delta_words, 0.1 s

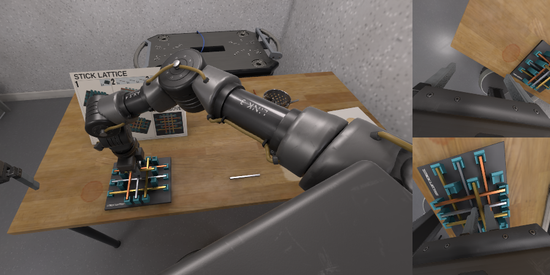R -253 614 331, 0 100 0, -11 0 99, 16. L -530 491 189, 0 100 0, 90 0 44, 110. Base. Head -26 52. Camera 666, 0 79 62, 100 0 0

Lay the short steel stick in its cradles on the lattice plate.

R right 1 up 5 L right 0 B500500500
